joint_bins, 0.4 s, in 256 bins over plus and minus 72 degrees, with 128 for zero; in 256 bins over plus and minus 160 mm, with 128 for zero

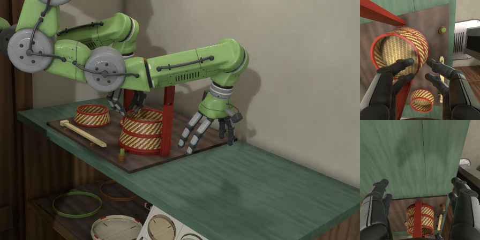R joints 36 -18 81 41 135 143 -84, 427 -391 929, 2 21 -98, -100 9 0, 126, tips 18 -74 147, 18 74 147, -18 74 147, -18 -74 147. L joints -44 -25 85 48 41 -129 80, 394 -79 941, 12 0 -99, -98 17 -12, 24, tips 18 20 147, 18 -20 147, -18 -20 146, -18 19 146. Torso joints 749. Base. Camera -482 -1199 1405, 67 67 -33, 73 -68 8

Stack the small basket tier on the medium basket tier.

128 128 129 127 127 129 127 255 128 128 128 128 128 128 128 128 128 128 128 128 137 91 141 159 137 117 139 47 128 128 128 128 128 128 128 128 128 128 128 128 125 128 128 128
